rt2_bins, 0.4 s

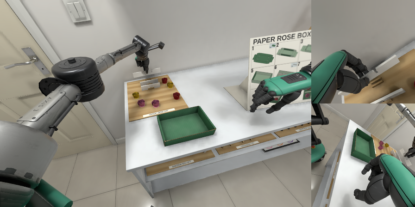R 573 -176 876, -5 13 -99, -31 94 14, 25, tips 14 19 125, 15 75 125, 7 43 74, -10 40 66, -22 40 59. L 787 379 861, 4 3 -100, -82 -58 -5, 1, tips 15 -39 124, 23 -55 125, 6 -55 125, -10 -42 57, -22 -42 51. Base. Head 23 29. Camera 194 35 1192, 65 34 -68, 38 -92 -10

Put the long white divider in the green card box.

0 128 128 128 128 128 128 188 128 128 128 128 128 128 128 128 128 128 128 128 128 128 128 114 117 129 128 128 128 255 127 132 129 129 126 129 128 126 128 128 128 129 128 129 130 128 128 128 128 128
